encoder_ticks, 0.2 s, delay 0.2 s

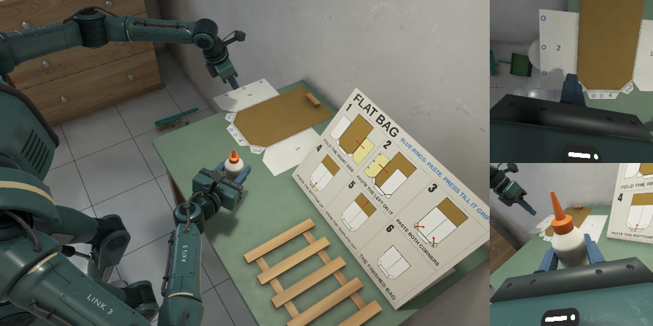R joints 50 57 -85 117 -35 -32 -80, 511 -127 111, 84 50 -21, 51 -86 0, 45. L joints 76 24 -78 61 66 -70 -152, 666 164 98, 37 -6 -93, -17 -99 0, 0. Torso joints 388. Base. Camera 239 -613 837, 32 53 -79, 86 -51 1
2617,2698,1077,3376,1647,1683,1140,45,2916,2320,1162,2742,2794,1256,320,0,388,0,0,2048

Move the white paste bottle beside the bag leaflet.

2678,2605,1090,3196,1745,1608,1137,35,2915,2321,1162,2743,2794,1256,320,0,389,0,0,2048
